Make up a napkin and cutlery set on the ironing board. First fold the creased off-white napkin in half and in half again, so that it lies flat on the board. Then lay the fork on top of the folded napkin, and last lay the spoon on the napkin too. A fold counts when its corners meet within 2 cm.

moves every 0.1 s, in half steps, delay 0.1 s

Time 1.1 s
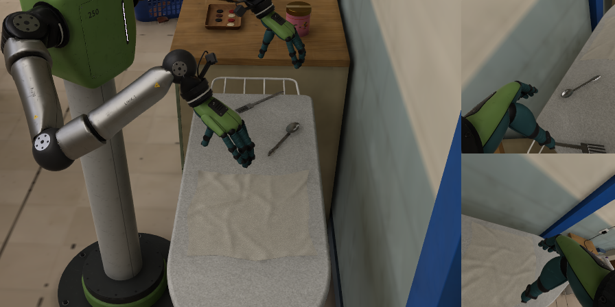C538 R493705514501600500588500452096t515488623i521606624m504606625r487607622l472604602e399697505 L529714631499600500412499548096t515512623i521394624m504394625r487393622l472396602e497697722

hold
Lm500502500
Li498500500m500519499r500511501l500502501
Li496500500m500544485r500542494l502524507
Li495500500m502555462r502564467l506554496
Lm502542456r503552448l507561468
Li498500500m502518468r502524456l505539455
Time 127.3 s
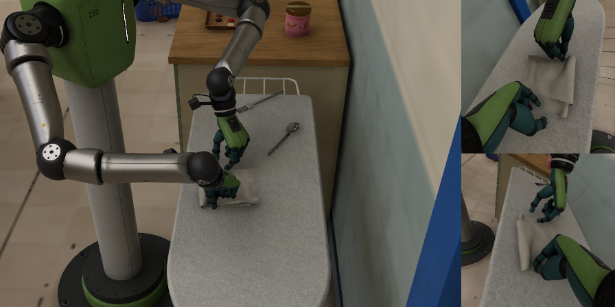C538 R484756524488599501551505586000t510543624i517549625m507545562r490543556l478542551e397708509 L488755565471596506434476571014t515474624i515433625m506456575r490460566l478461559e512688660

L490504503
L486504503
L486504503
L488504502
L489504501
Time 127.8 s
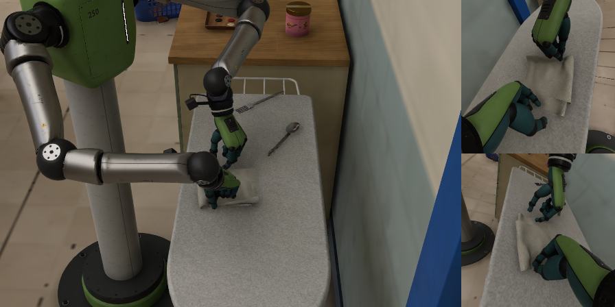C538 R484756524488599501551505586000t510543624i517549625m507545562r490543556l478542551e397708509 L486755565471596506434476571014t515474624i515433625m506456575r490460566l478461559e512688660

hold
hold
hold
L500494500i500499500
L500486500500500500500
L503478498499498498500
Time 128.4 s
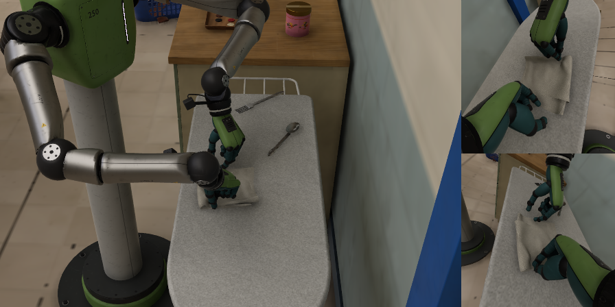C538 R484756524488599501551505586000t510543624i517549625m507545562r490543556l478542551e397708509 L484755565471596506434476571014t515474624i515433625m506456575r490460566l478461559e512688660

L508476498497492495500
L513484495495484491500i500501500
L516494491493476488500
L517500490492472486500t500495499i500505499m500500498r500500499l501500499
R497504499 L519502489494470485500t500500501i499500500m500500499r500500501l501500500
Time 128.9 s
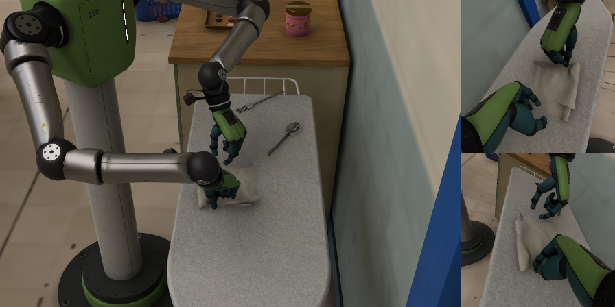C538 R484756524488599501551505586000t510543624i517549625m507545562r490543556l478542551e397708509 L487751564477597499425483564014t515474624i515433625m506456575r490460566l478461559e512687659

L519504489493470483500i500499500m499500500r500500501
L518506487493470483500t500503501m500500501r500500501l500500501e491506473
L517506490493470483500t500501500
L516504488494472485500
L514504492496480489500
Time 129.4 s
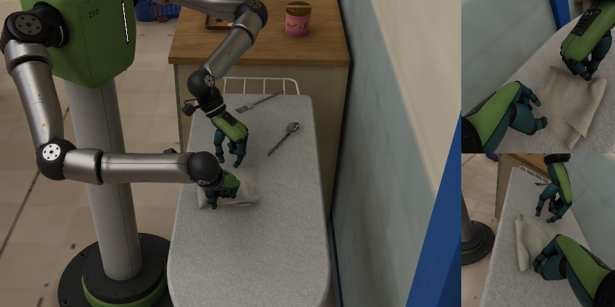C538 R484756524488599501551505586000t510543624i517549625m507545562r490543556l478542551e397708509 L493752560493599488409498541014t515474625i515433625m506456574r490460566l479461560e510690653

L509504495498488492500
L503502498498494497500
hold
hold
hold
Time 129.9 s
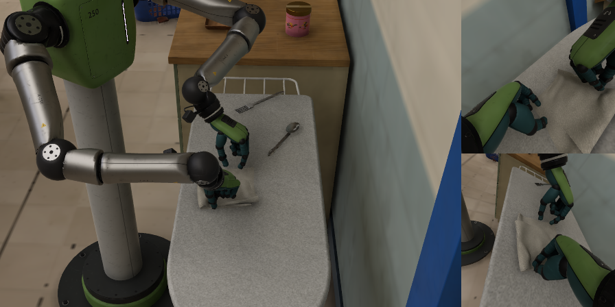C538 R484756524488599501551505586000t510543624i517549625m507545562r490543556l478542551e397708509 L495752559500599485405505531014t515474625i515433625m506456574r490460566l479461560e509692650

hold
L500506500
L500516500
L500522500
L500520500
L500516500
L500512500
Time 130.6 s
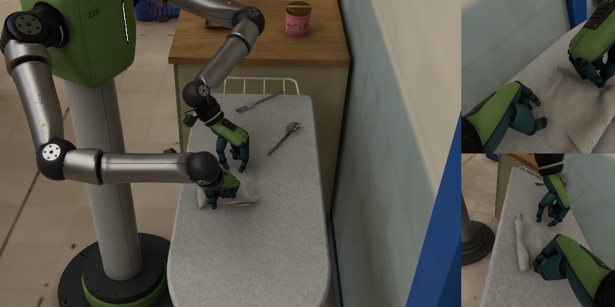C538 R484756524488599501551505586000t510543624i517549625m507545562r490543556l478542551e397708509 L495756559500599485405505531014t515474625i515433625m506456574r490460566l479461560e508694650

hold
L500508500
L502506499t501503500i500497500
L504504500t501504500
L506504499t501507500i500495500
L506504499
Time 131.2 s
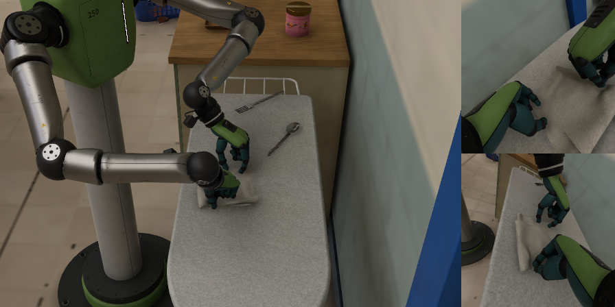C538 R484756524488599501551505586000t510543624i517549625m507545562r490543556l478542551e397708509 L496756559500599485405505531017t515475624i516431625m506456574r490460566l479461560e508694651

L503504498t500507500i499496500
L503504498t501507500
L503504498
Lt501505501
hold
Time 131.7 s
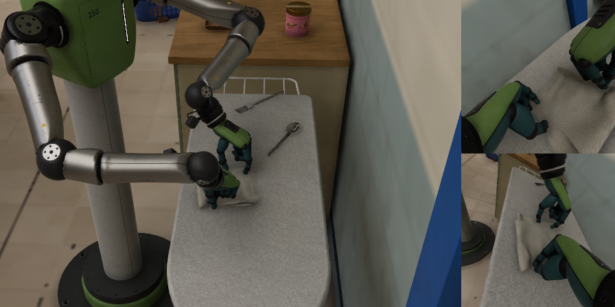C538 R484756524488599501551505586000t510543624i517549625m507545562r490543556l478542551e397708509 L497756558500599485405505531025t515481624i515426625m506456574r490460566l479461560e508694651

L498504501t500499501i500503500r500500499
Lt501493499i501507499m500500497r500500497l500500498
Lt501492499i501508499l501500497
Lt501494499i501505499m500500497r500500497
Lt500497500i500501500m500500497r500500497l501499497
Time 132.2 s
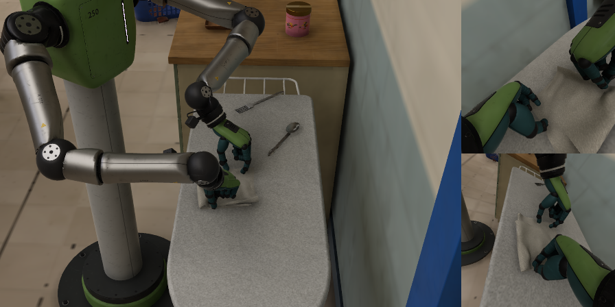C538 R483756524488599501551505586000t510543624i517549625m507545562r490543556l478542551e397708509 L497756558500599485405505531018t515477624i516433624m506456571r490460564l479461557e508694651

Lm500500497
Lt499500501i499498501r500499498l500499499
L502504499m499500500r500499500
L504504500t500503501i500496501m500500502r500500502l500500502
L506504499t500506500i500493500r500501503
L506506499t500508500i500491500m500500502r500501503
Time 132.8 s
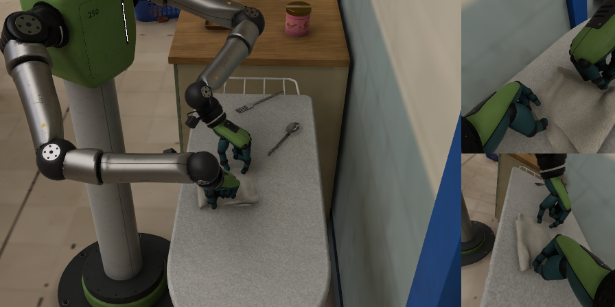C538 R483756524488599501551505586000t510543624i517549625m507545562r490543556l478542551e397708509 L497756558500599485405505531019t515477624i515431625m506457569r490459562l479460556e508694651

L506506499t500504500i500496500m500500504r500500502l500500502
L504504500t500508500i500494500r500500502
Lt500508500
L502504499t499508500r500500501l500501501
Lt499507500
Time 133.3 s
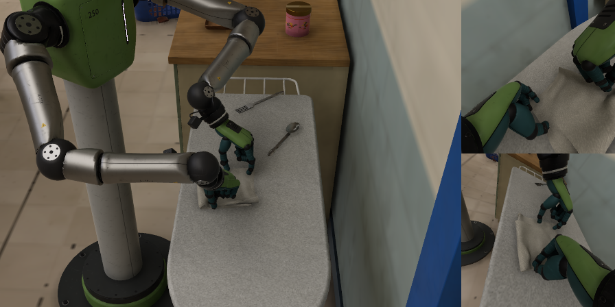C538 R484756524488599501551505586000t510543624i517549625m507545562r490543556l478542551e397708509 L498756558500599485405505531031t516484624i515421625m506457574r490460566l478460559e508694651

Lt499507500
hold
Lt499505501
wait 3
L498494501
L497488502t500501500i500502500
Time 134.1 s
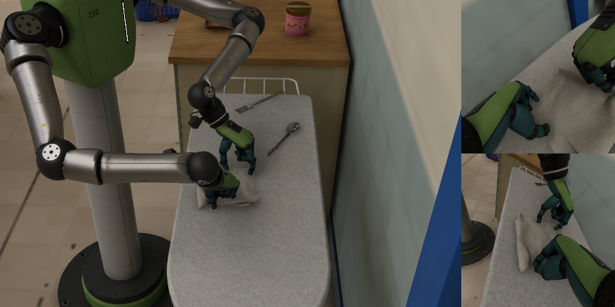C538 R483756524488599501551505586000t510543624i517548625m507545562r490543556l478542551e397708509 L499756558500599485405505531035t515488625i515419625m506457574r490460566l478461559e508694651

L497484502502502503500t500497500i500503500
L496482505506506510500t501491499i501507499m500500498r500499498l501500499
L493486508508510518500t500497499i500503500m500500501r500499500l501500500
L490492510508514523500t500496500m500500501r500500501
L492498509506512519500t500496500i500504500m500500501r500500501
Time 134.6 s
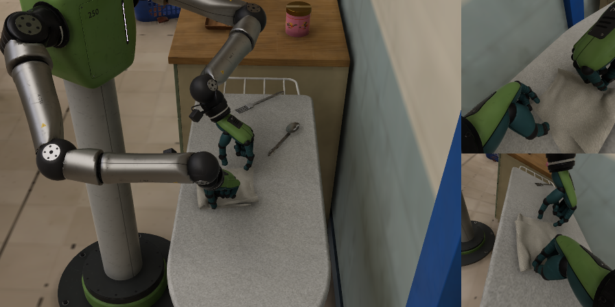C538 R483756524488599501551505586000t510543624i517548625m507545562r490543556l478542551e397708509 L497752559492599489406496535029t515484624i516425625m506457573r490459565l479461559e509691653

L494498506505508513500t500499500i499500500
L497498502504504507500t500497500i500503500
Lt500501500i500497500
hold
Lt500501500
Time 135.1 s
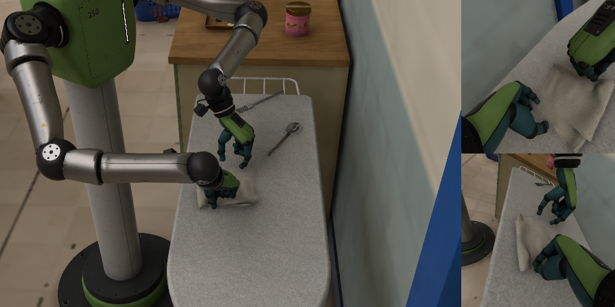C538 R483756524488599501551505586000t509543624i517548625m507545562r490543556l478542551e397708509 L495752561481598494410485540026t515482624i515426625m506457574r490460566l479461559e510691655

L500502500
L500510500
L500518500
L500518500
L500514500
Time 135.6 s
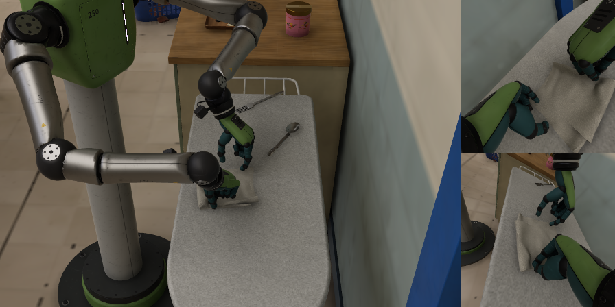C538 R483756524488599501551505586000t509543624i517548625m507545562r490543556l478542551e397708509 L495754561481598494410485540028t515483624i515424625m506457574r490460566l479461559e510692655

L500510500
L502506499
L503506498
L508504498
L511504499i499498501
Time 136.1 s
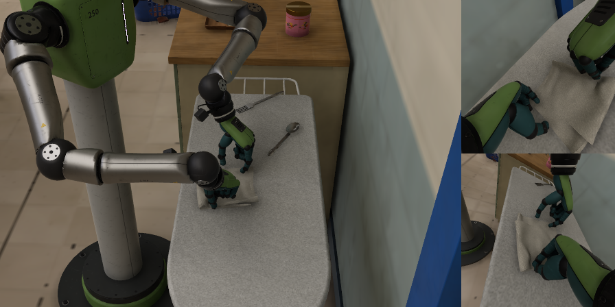C538 R483756524488599501551505586000t509543624i517548625m507545562r490543556l478542551e397708509 L496755561481598494410485540027t515483624i515425625m506457574r490460566l479461559e509693655

L512502498
L513502499i499496501
L513502499i499495501
Li499495501
L504504500i499495501
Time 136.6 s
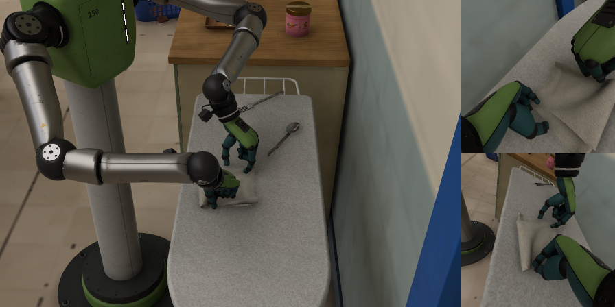C538 R483756524488599501551505586000t509543624i517548625m507545562r490543556l478542551e397708509 L498755560481598494410485540027t515483624i515426625m506457574r490460566l479461559e510693655

L503504501i500495500
Li500494500
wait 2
Li499495500
R500500500
R498498501 Li499495500
R496496500t507514495i502487494
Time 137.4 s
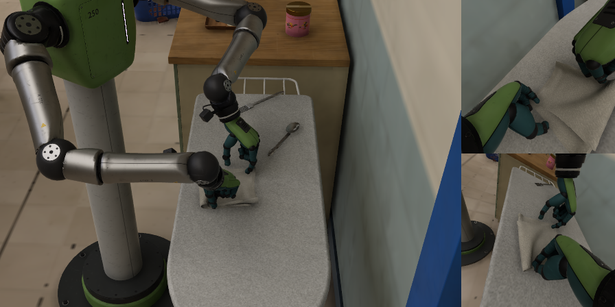C538 R483755524488599501551505586000t509544623i517548625m507545562r490543556l478542551e397708509 L499755560481598494410485540028t515483624i515424625m506457574r490460566l479461559e510693655

R489492501t507516494i502485493 Li499495501
R485490502t507514495i501487494
R482494501t506506499i498495498
R481498499t506502500i498497499 Li500495500
R481502499m500500501
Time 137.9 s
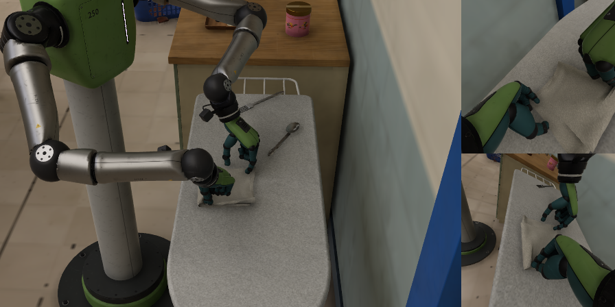C538 R480754524488599501551505586000t509547622i519546624m507545562r490543556l478542551e394707508 L498755560481598494410485540028t515483624i515424626m506457574r490460566l479461559e510693655

R482506501t507505500i500494498r500500501
R486508499
R490506499t508506499
R495504498l501499501
R497504499
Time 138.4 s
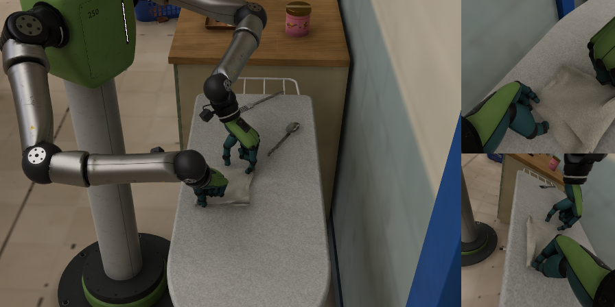C538 R476755525488599501551505586000t508547623i517546624m506545563r490543557l478542551e390708507 L499755560481598494410485540028t515483624i515424625m506457574r490460566l479461559e510693655

R497506499t508506499
Rt508508498i501492497
Rt508510498i502490496r500500499l500501499 Li499495500
Rt508511497i502489495
Rt508513496i502487494
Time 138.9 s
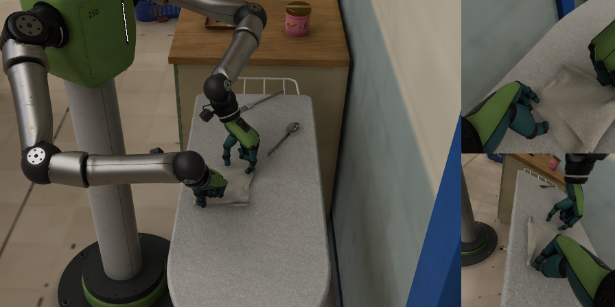C538 R476755525488599501551505586000t508547623i518546624m506545563r490543557l478542551e389708507 L499755560481598494410485540028t515483624i515423625m506457574r490460566l479461559e510693655

Rt508514494i501486493m500500499
Rt508515494i501486493
Rt508514495
hold
Rm500499500 Li499496501
hold
R499496498
R499490498 Li499496500
R499480498
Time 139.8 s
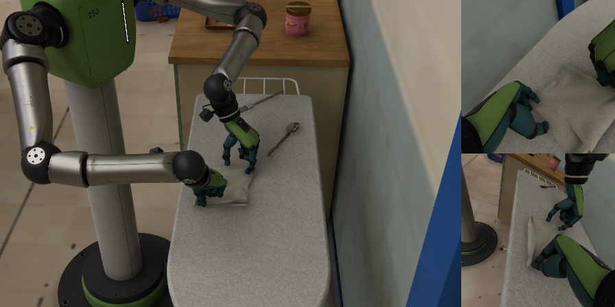C538 R476755525488599501551505586000t507549623i518544623m506546563r490543556l478542551e389708507 L498755560481598494410485540028t515483624i515424626m506457574r490460566l479461559e510693655

R498470497
R494464490501502497500t509508497i502493496m500499501r500499502l500499501 L501500502
R486464480504506495500t508501500i500499500m500497505r500498506l501498505 L501494502
R477462472508510493500t507489502i498511502m500498507l501497506 L503488501
R471462466511512491500t506491502i498510503r500499507l501498506 L501482502i500501500
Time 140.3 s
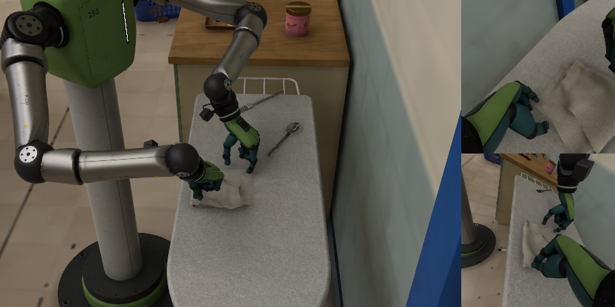C538 R473747522490599503553502585000t509548623i519545624m506544565r490541560l478540554e387706505 L499754560481598494410485540030t515483624i514420626m506457574r490460566l479461559e510692655

R468460460512514489500t507487502i498514502m500500503l500499504 L502478503i501503500
R464460456510516490500t507497502i498509502m500500505r500499503l500500502 L507474508i501504500
R457458449509518488500t506491502i498513502r500500502l500500502 L513466518
R451456445507518484500t504497501i499505501r500500501e420474485 L519460526499500503500
R449454442505520484500t501492500i499507500 L523458533
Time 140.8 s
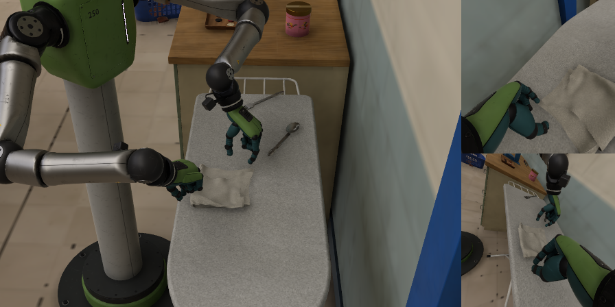C538 R464735510503599513565488575000t514538624i516556626m506544574r490540566l478539559e371703501 L501747563481598494410485540028t515483624i515424626m506457574r490460566l479461559e511689658

R451456445504518486500t501488500i499511500 L523462533
R462466457503514489500t500488500i499511500 L519470526
R475478473502510492500t500492500i499508500 L513480515e506482519
R489492488501504497500 L507490508
R497498495
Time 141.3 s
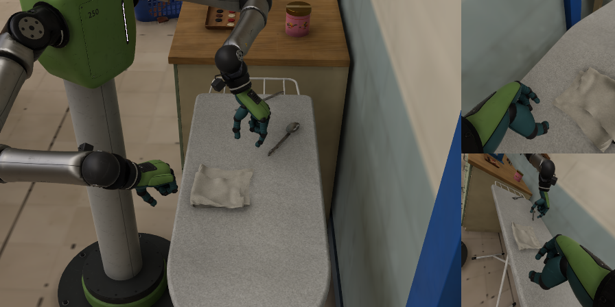C538 R454726499515598514572479566017t515525625i515568626m506544574r490540566l478539560e354696500 L506739569480598493410484540028t515483624i515424626m506457574r490460566l479461559e514684666

hold
hold
R502502508t500502500i500498500 L498502497498506501500t500498500i500501500
R505504518501500502500t501507499i501494499m500500499r500500499l500500499 L498504492498512504500t500496500i500506499
R511508531t500503500i500497500m500499500r500499500l501500500 L498508488497520506500t500498500i500502500
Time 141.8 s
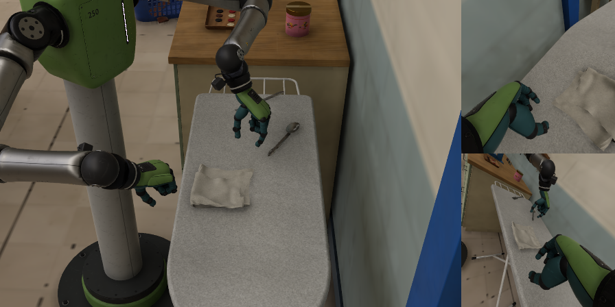C538 R454726500515598514572480566016t515525624i515568626m506544574r490540566l478539560e353696500 L506739569479598494411484543027t515482624i515424626m506457574r490460566l479461559e514684667

R514512540502500503500t500503499i500497499r500499500 L496510484493526508500t500497500i500504500
R515514547502500503500t500507498i500493498m500500499r500500499l500500499 L495510482493530508500t500492499i501508499m500500498r500500498l500500499
R516514548502500503500t500503500i500496500m500501500r500501500l500501500 L494510481493532508500t500501500i500501500m500500501r500501500l500500501
R516514548502500503500l500501500 L493512479492532509500t500496499i500504499m499500500r499500500l500500499
R517514550502500503500t500500501i500499501m500500501r500500501l500500501 L494512481492532509500t499500500i499498500m500500501r500500501l500500501
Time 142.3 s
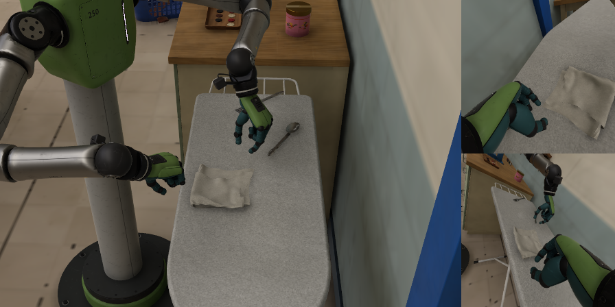C538 R458730511512598515573481566005t515533623i516561625m507544573r490540566l479539559e355699500 L504742564470595495427480565019t515477624i516431625m506457574r490460565l479461559e513686668

R517514550502500503500t500502501i501496501 L494512481492534509500t500496500i500504500l500500499
R517514550503500505500t500503500e517506502 L493512479494534510500t500500501i500499501l500500501e497508490
R519514549t500504500i501495500 L494512478494532510500t500499500i500502500e497508486
R518514547502500503500t499505500i500493499 L495512480492530509500t500501500i500499500e496512484
R518518547i500493499 L493516483492524507500
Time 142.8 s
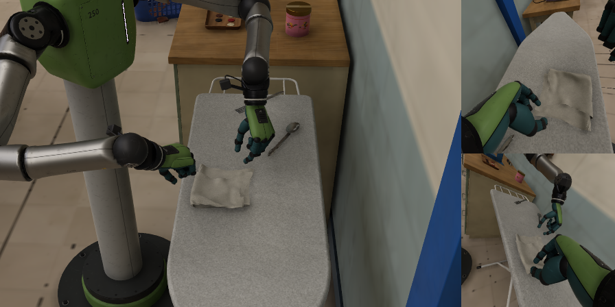C538 R463734525508598517574482565000t515535624i517556626m507544574r490540566l478539560e360701501 L501745559460592500452479585016t515475624i515432625m506457574r490460566l479461560e513689666

R522522547501500502500t500504500 L491520484496518505500
R522526543t500505500 L489522488
R522526538t500505500i500499500 L491522492
R517520530t501505499i501495499r500500499l500500499 L493520495500500500500
R513514518t501505498i501494498m500500497r500500497l501500497 L495514496
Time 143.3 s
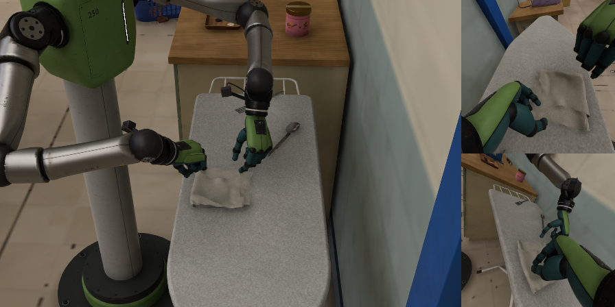C538 R469740536507598518574483565000t515540625i516553626m507544574r490540566l478539560e366707503 L499750556458591502462480590017t515476624i516431625m506457574r490460566l479461560e511693662

R507506508
R502502503m500500497r500500497l501500497
Rm500500497r500501498l500501498 L500500500
Rr500501498
Rm500500498l500501499 L500502500
Rr500501499 L500510500
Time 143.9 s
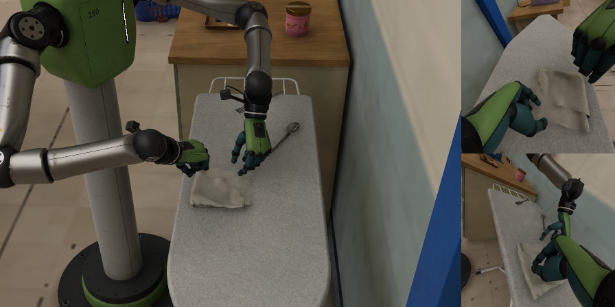C538 R470741538507598518574483565000t515540624i517551625m507544569r490541562l479540556e368708503 L498751555458591502462480590017t515476624i516431625m506457574r490460566l479461560e511694662

L500518500
Ri501496499 L500520500
L500516500
L500510500
Rt500504498 L501506502
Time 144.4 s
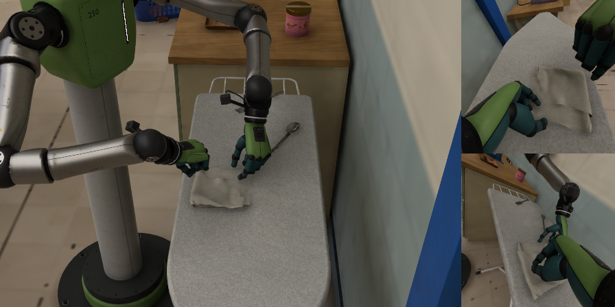C538 R470741538507598518574483565000t515540624i517551626m507544569r490542561l479540555e368708503 L498755555458591502462480590017t515476624i516431625m506457574r490460566l479461560e510696661

L501506506i499499500
L503504510
L504504516
L505504518
L503504517i499499500
